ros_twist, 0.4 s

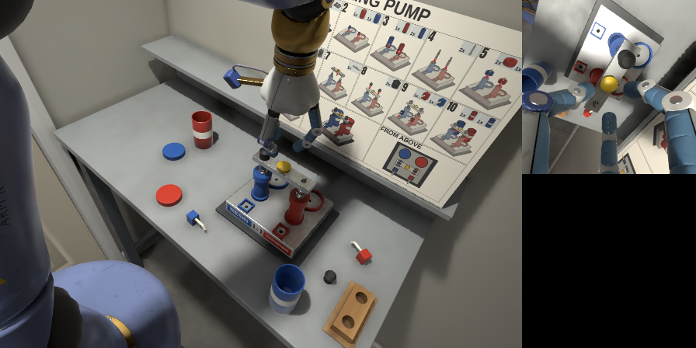R 489 -64 237, 5 0 -100, 99 -10 5, 37, tips 0 -26 146, 23 13 147, -23 13 146. Base. Camera 105 -231 589, 61 32 -73, 54 -84 8

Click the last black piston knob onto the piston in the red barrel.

twist: {linear: {x: -0.050, y: -0.179, z: -0.013}, angular: {x: 0.00, y: 0.06, z: 0.00}}
gripper: {position: 0.037}
thumb: {thumb_x: 0.000, thumb_y: 0.000, thumb_z: 0.000}
index: {index_x: 0.000, index_y: 0.000, index_z: 0.000}
middle: {middle_x: 0.000, middle_y: 0.000, middle_z: 0.000}
cmd_vel: {linear: {x: 0.000, y: 0.000}, angular: {z: 0.000}}
